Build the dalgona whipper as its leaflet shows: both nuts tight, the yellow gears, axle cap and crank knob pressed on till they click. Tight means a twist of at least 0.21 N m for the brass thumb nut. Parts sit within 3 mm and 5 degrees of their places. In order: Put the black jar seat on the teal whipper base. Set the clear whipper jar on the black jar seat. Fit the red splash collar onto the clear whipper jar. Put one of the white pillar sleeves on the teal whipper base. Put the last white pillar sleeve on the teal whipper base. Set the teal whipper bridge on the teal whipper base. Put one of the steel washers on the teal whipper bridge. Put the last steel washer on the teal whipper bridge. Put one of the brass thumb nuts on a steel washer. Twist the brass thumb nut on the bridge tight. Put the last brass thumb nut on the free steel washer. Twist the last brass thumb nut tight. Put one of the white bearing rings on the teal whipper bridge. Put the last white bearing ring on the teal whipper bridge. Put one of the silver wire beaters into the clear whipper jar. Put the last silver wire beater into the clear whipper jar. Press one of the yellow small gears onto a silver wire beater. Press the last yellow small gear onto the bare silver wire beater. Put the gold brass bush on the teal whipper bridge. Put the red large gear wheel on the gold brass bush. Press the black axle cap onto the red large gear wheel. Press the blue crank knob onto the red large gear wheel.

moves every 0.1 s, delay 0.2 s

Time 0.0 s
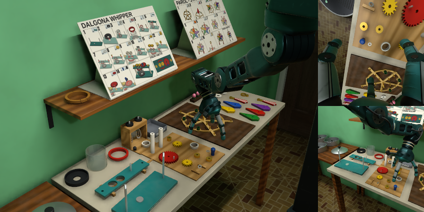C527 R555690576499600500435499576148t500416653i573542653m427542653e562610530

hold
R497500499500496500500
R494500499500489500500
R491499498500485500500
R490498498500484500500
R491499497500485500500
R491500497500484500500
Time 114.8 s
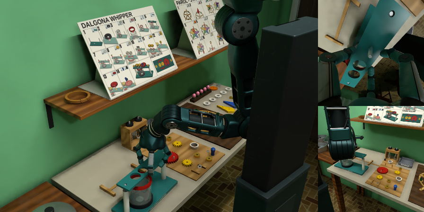C527 R494685501498600501582502443062t500450652i529517651m471517651e574638499

R500504501
R500504500t500525495i483490493m514492495
R500504500
R500503500
R499503500
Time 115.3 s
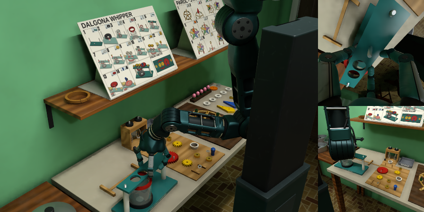C527 R494688501498600501582502443060t500450652i528516650m472516650e575637499

R500503500
R500502500
hold
R500499500
Ri485490494m513491495
Ri485490494m513491495
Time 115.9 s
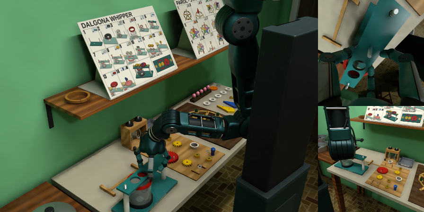C527 R493689501498600501582502443060t500450652i528516650m472516650e575637499

Ri485489494m513491495
Ri485489494m513491495
Ri485489494m513491495
R500501500t500523496i486490495m512492496
Rt500510499i494495498m505496499
Rt500499500i500500501m500500501
Rt500499500i501500500m499500500
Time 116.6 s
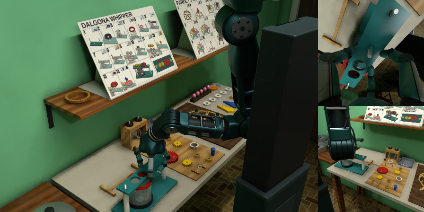C527 R493689501498600501582502443060t500449652i528516651m472516650e575637499

Rt500499500i501501500m499501500
Rt500499500i502501499m498501499
Rt500497500i503502500m497502500
Rt500493500i514508501m486508501
Rt500495500i518511501m482511501
Rt500499500i513507501m487507501
Rt500503500i505503501m495503501
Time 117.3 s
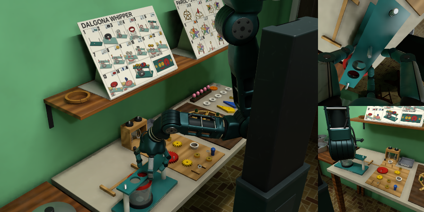C527 R493689501498600501582502443080t500442653i537521652m463521651e575637499

Rt500504500m500500501
Rt500505500
Rt500504500
Rt500503500
R500499500
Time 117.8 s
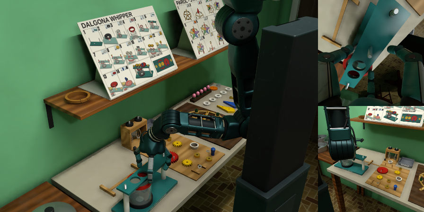C527 R493689501498600501582502443090t500446653i546527653m455526652e575637499

R500490501500500499500
R501477501499500497500
R503467504499502497500
R506465510500505498500
R505475509500505499500
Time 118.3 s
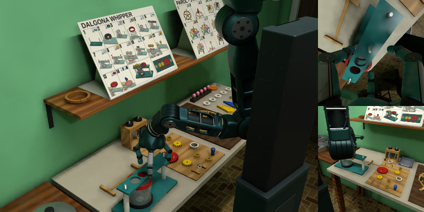C527 R494681502500600500582500442089t500447653i546526653m455526652e573638498

R502490504
hold
R500500500
hold
Rt500497501i502501501m498501501
Rt500488502i510505502m490506502
Rt500478501i519511501m481511501
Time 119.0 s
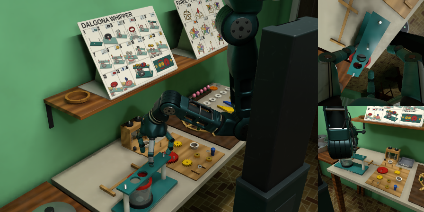C527 R495674505501600500579499439089t500447653i546526653m455526653e571638497

Rt500473499i523513499m477513499
Rt500483499i517510498m482510498
Rt500489498
hold
Rt500498499
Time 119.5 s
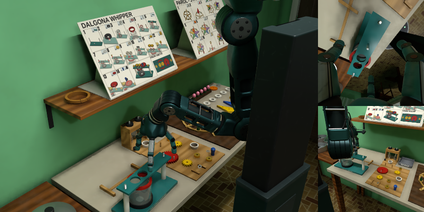C527 R495674505501600500579499439148t500418653i571541653m429541653e571638497

Rt500503500m501500500
R505500508500505500500t500507500i496498500m504498500
R512500518500513500500t500507500i495497500m505497500
R516500524500518501500t500510500i492495500m508495500
R516500525501519501500t500510500i491495499m510494500
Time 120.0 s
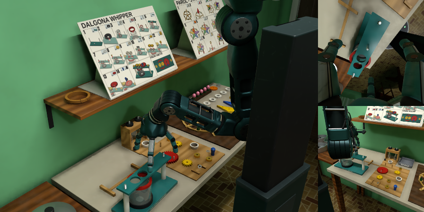C527 R497674507501600500575499434144t500420653i570540653m430540653e573638496

R516500524501518500500t500508500i491495500m509495500
R516499523500518500500t500505500i491495500m509495500
R517498524500518500500t500505500i490494500m509495500
R517499525501519499500t500505500i491495500m509495500
R516499525501519499500t500507500i491495500m509495500
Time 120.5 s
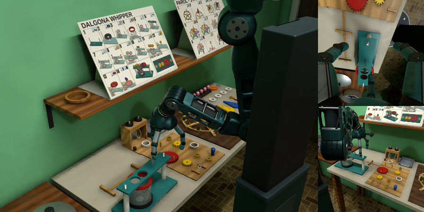C527 R506674520500600499548499413115t500433653i556532653m444533653e576637492

R514499526501518500500t500508500i490494500m510494500
R514501524501517500500t500508500i490494500m510494500
R515504522500517499500t500508500i490494496m510494497
R515507522500517499500t500508500i490494492m510494492
R515509522501517500500t500508500i495497496m505497496
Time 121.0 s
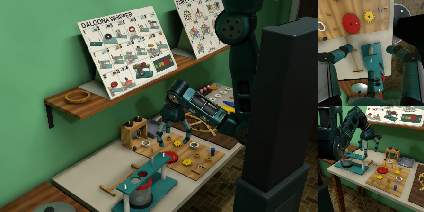C527 R514674533500600499516499401085t500444653i541524653m458524653e572638487

R516510521501517500500t500511495i496498493m504498493
R517509521501517499500t500512491i496498492m504497492
R516508521501517499500t500511488m505497493
R514507520500517500500t500512489i496498494m504498494
R514507520500517500500t500510492i496498496m504498496
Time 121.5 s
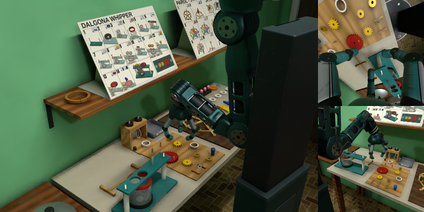C527 R523679545500600499484500401057t500461646i530518641m469518641e567638486

R514507521501517499500i495497498m504498498
R514508521501516499500t500504499i492495499m508496499
R515508521500516500500t500503500i496497500m505497499
R516509519500517500500t500504500i496497500m505497499
R516512515501518499500t500504500i497498500m503498500
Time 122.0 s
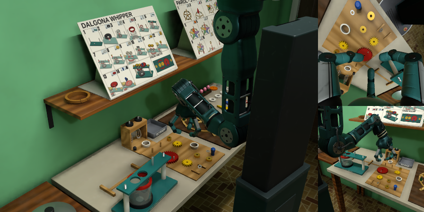C527 R530683556500600499454499411037t500473636i523513636m477513637e560639490

R516513512501518499500t500499499i494496498m506497498
R516513512500518499500t500498500i499500500m500500501
R517513512500519500500t500500499i499499500m501499500
R517513511500519500500t500506498i495497497m506497497
R516513511500518499500t500503500i501500500m499500500
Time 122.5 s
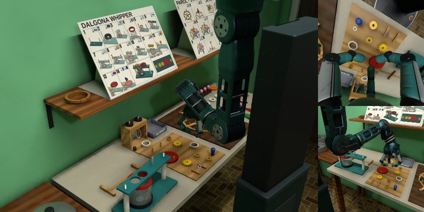C527 R539690564500600499427499432028t500475636i518510636m482511636e556640495

R515513512500518499500t500501501i502501501m498501501
R516514513500518500500t500499502
R516515514501518500500
R515519511501518499500
R514523507500518499500
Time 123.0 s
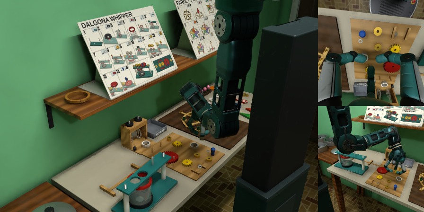C527 R548697571499600499408499461027t500478636i519511636m481511636e553639503

R513524506500519500500
R513524506500518500500
R509517504500513500500
R504507502
hold
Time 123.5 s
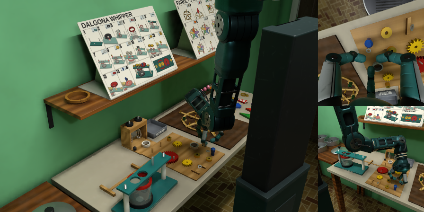C527 R555710575500600499400499494027t500478637i519511636m481511636e552638512

hold
hold
R500502499
R500504499
R500505499
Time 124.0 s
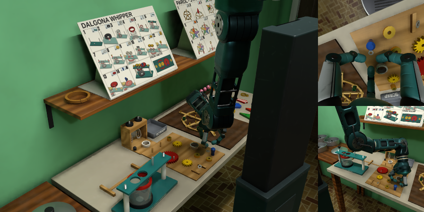C527 R556710575499600500400499496027t500478637i519511636m481511636e552638512

R500506499
R500506499
R501505499
R501505500
R500506500
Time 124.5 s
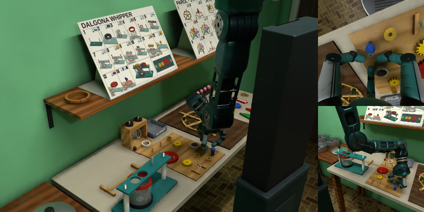C527 R556714575500600499400499496027t500478637i519511636m481511636e552638512

R500506500
R500505500
R500505499
R500506499
R500505500
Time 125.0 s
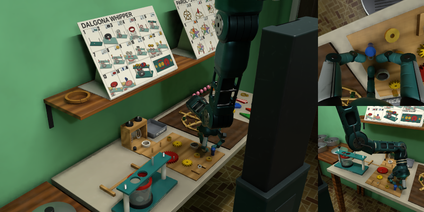C527 R556717575500600499400499496027t500478637i519511636m481511636e552638513

R500503500
R500501500
hold
hold
hold
R500501500
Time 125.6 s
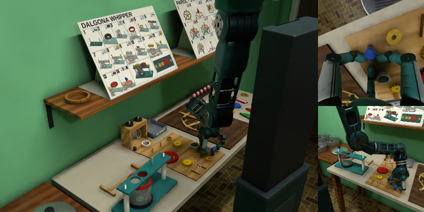C527 R556718574499600499400499496027t500478637i519511636m481511636e552638513

hold
R500501500
R500501500
R500501500
R500501500
R500501500
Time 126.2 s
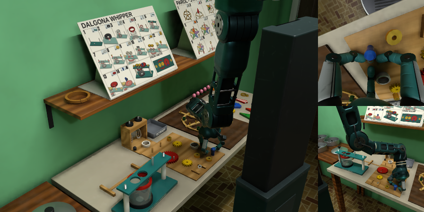C527 R556719574500600499400499496027t500478637i519511636m481511636e552638513

R500501500
hold
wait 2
R500500501
R500501501
R500501501
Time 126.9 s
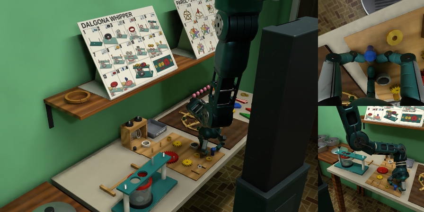C527 R556719574499600499400499496027t500478637i519511636m481511636e552638514

R500501501
R500501500
R500501500
R500502499
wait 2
R500501500
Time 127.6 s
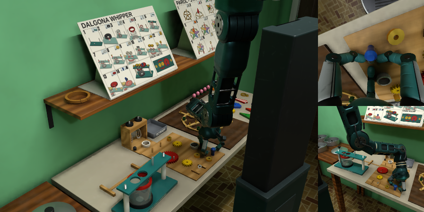C527 R556720575500600500400500496027t500478636i519511636m481511636e552638514

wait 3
Rt500505500i497498500m504498500
Rt500506500i496498500
Ri496498500m504498500
Rt500504500i496498500m504498500
R500501499t500503500i496498500m504498500
Rt500503500i496498500m504498500
Rt500504500i496498500m504498500
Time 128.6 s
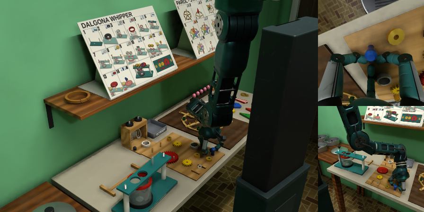C527 R556720575500600500400499496013t500486636i513508636m487508636e552638514

Ri496498501m504498501
Rt500500499i498499499m502499499
R500499500t500502497i496498496m504498496
R500496500
R501493500
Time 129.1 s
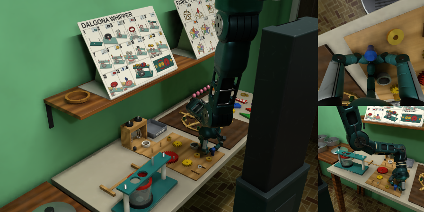C527 R556720575499600499400499496010t500487636i512507637m489507637e552638514

R501491500
R501491499t500502499
R500491499
R500491500
R500491500
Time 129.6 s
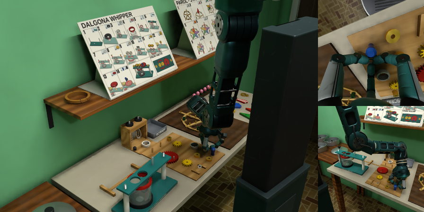C527 R556715574499600500400499496010t500487636i512507636m489507636e552638512

R500490500
R499486501
R499486501
R500492500
hold
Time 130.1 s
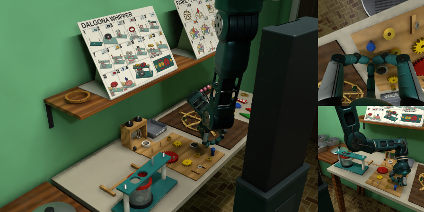C527 R556709575499600500400499496010t500487636i512507636m489507636e552638511

hold
R493494494500494500500
R486487488500487500500
R484484485500485500500
R484485485500485500500
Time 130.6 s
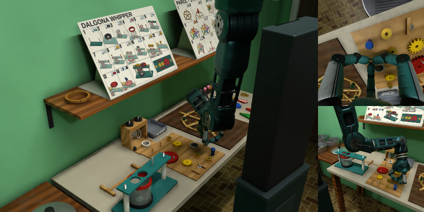C527 R553706572500600499401500487010t500487636i512507636m489507636e553639507

R484486485500485500500
R485486486500484500500
R485486486500484500500
R485486486500485500500
R486485487499485500500
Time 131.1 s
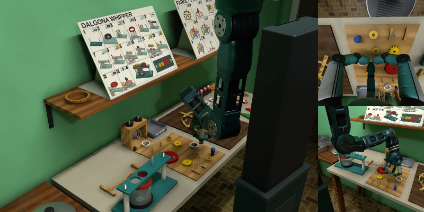C527 R545697564500600500409500459010t500487636i512507636m489507636e555640496

R486485488499485501500
R486485487500485501500
R486484487500485500500
R486484486499485500500
R485485485499485501500
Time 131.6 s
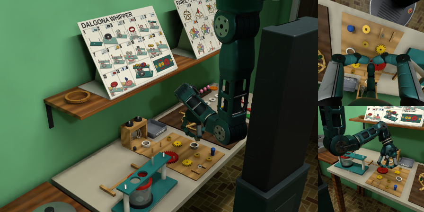C527 R537689557501600500424500435010t500487636i512507636m489507636e559639491

R481490482500486501500
R478494479500486500500
R477496477500486500500
R478497478499487501500
R478498479499487501500i497498498m503497497
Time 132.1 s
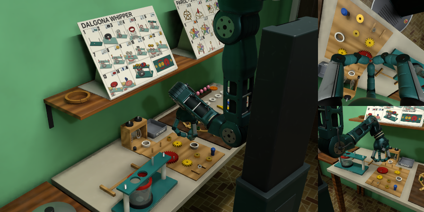C527 R527684547501600500445501417010t500487636i512507636m489507636e565639488

R477498478499486500500
R476498478500486500500
R475498478500486501500
R476497478499486501500
R478497479499487501500
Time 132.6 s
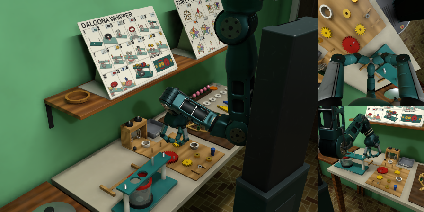C527 R515682535501600500468501405010t500487636i512507636m489507636e567639491

R482501484499491500500
R486505488499496500500
R489506489499498501500t500503498i497497498m503497498
R491504490500498501500
R495502494
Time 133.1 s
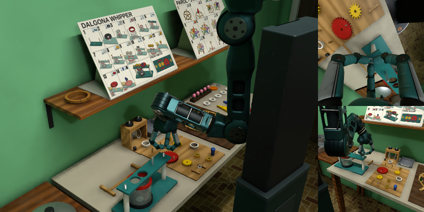C527 R505683526501600500482500402010t500487636i512507636m489507636e565639494

hold
R500500500499500500500i497497498m503497498
Ri497497498m503497498
Ri497497498m503497498
Ri497497498m503497497
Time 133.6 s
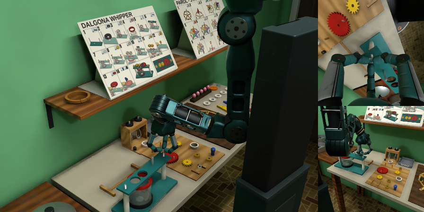C527 R504684524501600499483500401010t500487636i512507636m489507636e564639495

R500501499i497497498m503497497
R501503499i497497498m503497497
R502504499i497497498m503497498
R501504500i497497498m503497498
R501503500i497497498m503497498
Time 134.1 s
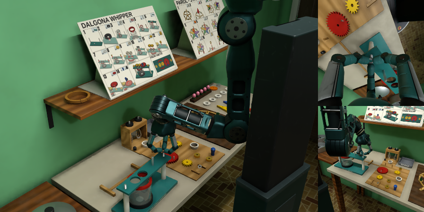C527 R504685524501600499483499401010t500487636i512507636m489507636e565639495

R500503500i497497497m503497497
R500504500i497497497m503497497
R500503500i497497497m503497497
R500500500i497497498m503497498
hold
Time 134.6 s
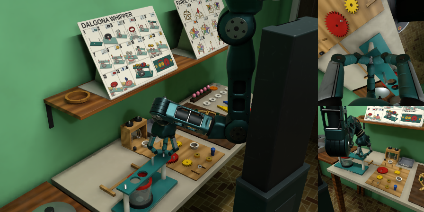C527 R505687524501600499483499401009t500487636i511507636m489506635e565639495

R500499500
hold
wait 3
R500501500
R500503499
R500504499
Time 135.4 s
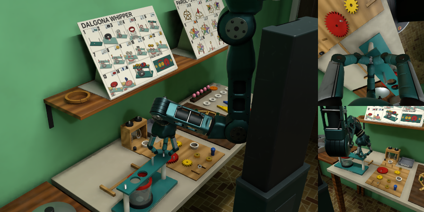C527 R505686524501600499483499401009t500487636i511506636m489506636e565639495

R500504500
R500504501
R500505500
R500505500
R500504500
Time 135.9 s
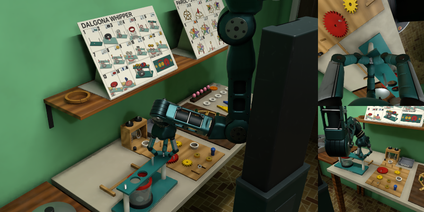C527 R505688524501600499483499401009t500487636i511506636m489506636e566639495

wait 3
Rt500501499i498499499m502499499
Rt500501500i499500500m501500500
Rt500499500i501500500m499500500
Rt500498500i502501500m498501500
Rt500497500i503502500m497502500
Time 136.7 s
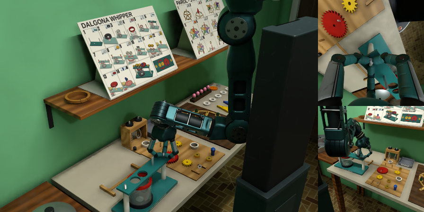C527 R505690524501600499483499401010t500487636i511507636m489506636e566639494

Rt500496500i504502500m496502500
Rt500494500i505503500m495503500
hold
hold
Rm498501501
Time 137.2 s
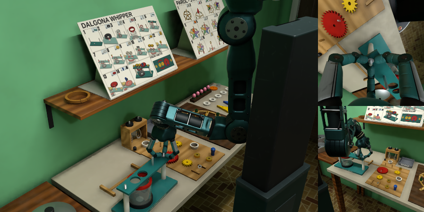C527 R505690524501600499483499401021t500481636i516509636m484509636e566639494

R500498500
R500492500
R500486499i501500500
R500483499
R500485499
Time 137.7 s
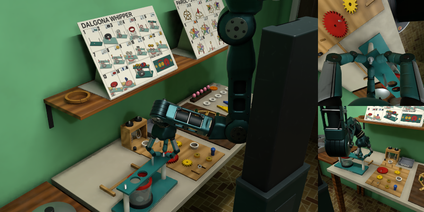C527 R505687524500600499483500401025t500479636i518510636m482511636e566639495

R500492499
R500498500
hold
hold
R512500510502499501500t500496500i503502500m497502500
R524500520503499503500t500497500
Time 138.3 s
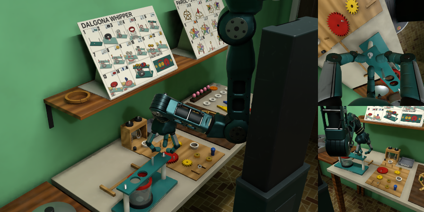C527 R505683524501600499483499401026t500479636i518511636m482511636e565639495

R530501524503499504500t500494500i506503500m494503500
R529502524503498504500t500498500i502501500m498501500
R520502517t500494500i506503500m494503500
R508502507t500495500m495503500
R500501501501500500500
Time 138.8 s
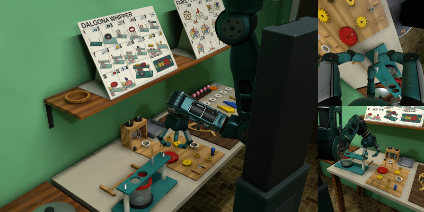C527 R517683535495600503486502401038t500473636i524514636m477514637e576637486

hold
R500500500
hold
hold
hold
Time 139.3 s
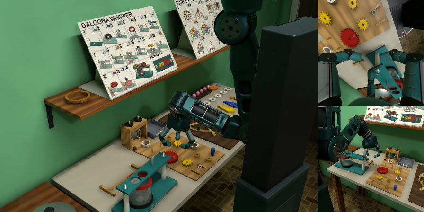C527 R518684535495600504486503401047t500468636i527516636m472516637e577636486

R502502503500507501500t500499501i501501501m499500501
R504505507500514502500t500498502i502501502m498501502
R504506509500516503500t500498502
R504506509499516503500i502501502m499501502
R504506508499516503500
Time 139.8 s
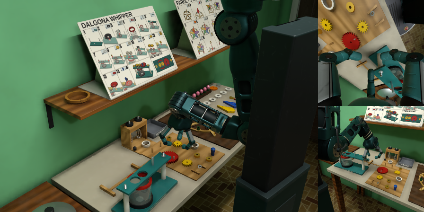C527 R519685537493600505470503405050t500467638i529517638m471517638e575637486

R505506508500516502500t500498502i501501502m499501502
R505506507500516502500
R505506507499516502500t500498503i501501502m499501502
R504506507499516503500
R504505508500516503500t500499502i501501502m499501502
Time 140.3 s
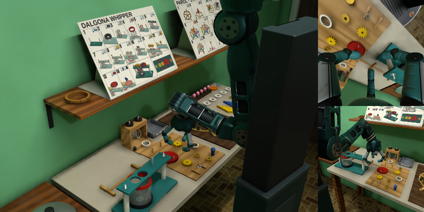C527 R521689542489599506443499418055t500464641i531518640m469518641e571638486

R505506508500516502500
R505506507499516502500t500499502i501501502m499501502
R505507507499516503500t500499501
R504507508500516503500t500498502i501501502m499500502
R504506507500516502500t500499500
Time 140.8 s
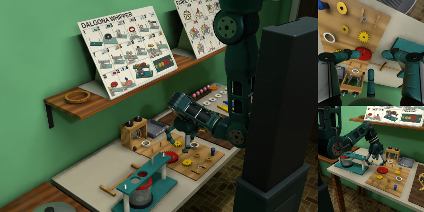C527 R524692546486599509421494439059t500463644i533519643m467519644e567638486

R504505506499516502500t500499501i501500502m499500501
R505505504498516503500t500499501
R506506502498516503500t500499502i501501502m499501502
R507505501498516503500
R507504501498516503500t500499502i501501502
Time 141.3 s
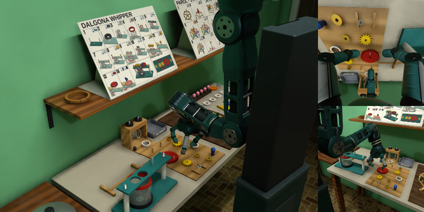C527 R526695548484598511407489466062t500461645i534520646m466520645e564639488

R507505501498516503500
R507506501498516503500t500498502m499501502
R506506502498516503500i500500501
R506506501498516503500t500499502i501501502m499501502
R506506501498516503500
